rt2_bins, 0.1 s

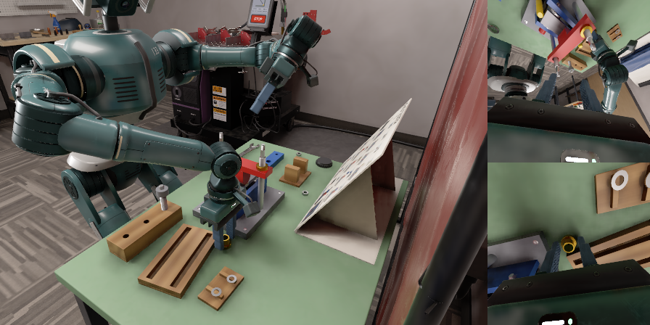R 507 -144 22, 0 0 -100, -1 -100 0, 35. L 468 50 277, -31 -52 -79, 52 -79 32, 46. Base. Camera 827 -572 522, -47 74 -49, 84 54 1

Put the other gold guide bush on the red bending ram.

0 128 128 128 128 128 128 175 126 130 130 120 135 135 149 128 128 128
